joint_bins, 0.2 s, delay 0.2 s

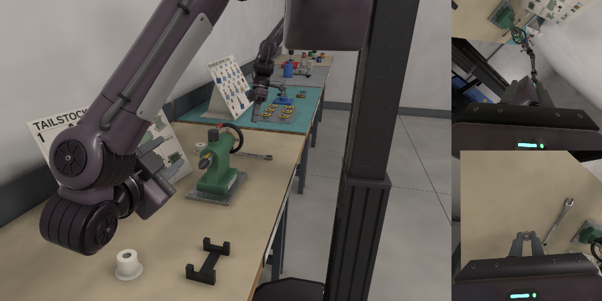R joints 0 92 -56 111 -26 5 81, 267 -355 94, 10 36 -93, -35 88 31, 16. L joints 82 75 -147 62 -20 113 -37, 288 446 270, -9 -100 0, 71 -6 71, 40. Torso joints 931. Base. Camera 61 931 494, 23 -90 -38, -97 -25 0

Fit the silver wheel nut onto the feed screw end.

126 120 126 123 139 152 120 0 128 128 128 128 128 128 128 92 128 128 128 128
